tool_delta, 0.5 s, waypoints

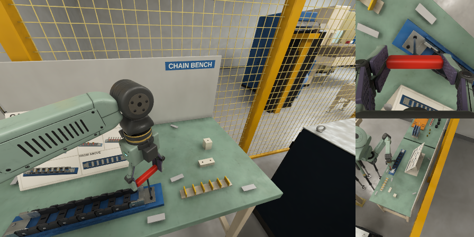R -94 349 247, 0 100 0, -64 0 -77, 79. Base. Head -20 31. Camera 502, 0 52 85, 100 0 0

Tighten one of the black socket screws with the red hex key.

R501501505500500416491
